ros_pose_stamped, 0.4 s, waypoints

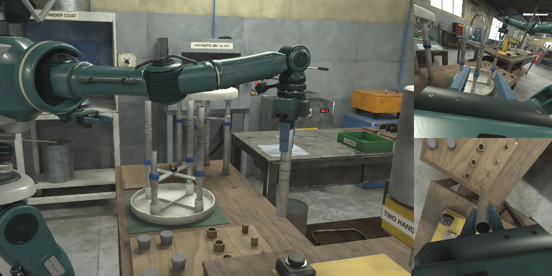R 346 -717 369, 0 0 -100, 99 12 0, 27. L 458 143 292, 12 -99 0, -99 -12 0, 56. Base. Camera -476 -1082 607, 78 58 -25, 60 -80 2
right_pose: {position: {x: 0.3461, y: -0.7174, z: 0.3687}, orientation: {x: 0.663, y: 0.749, z: 0.001, w: 0.001}}
right_gripper: {position: 0.0265}
left_pose: {position: {x: 0.4584, y: 0.1430, z: 0.2922}, orientation: {x: 0.528, y: -0.470, z: 0.530, w: 0.468}}
left_gripper: {position: 0.0556}
base: {forward: 0.0000, left: 0.0000, turn_left: 0.000}

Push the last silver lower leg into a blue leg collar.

right_pose: {position: {x: 0.3504, y: -0.6787, z: 0.4399}, orientation: {x: 0.662, y: 0.749, z: -0.001, w: 0.000}}
right_gripper: {position: 0.0000}
left_pose: {position: {x: 0.4584, y: 0.1431, z: 0.2922}, orientation: {x: 0.528, y: -0.470, z: 0.530, w: 0.468}}
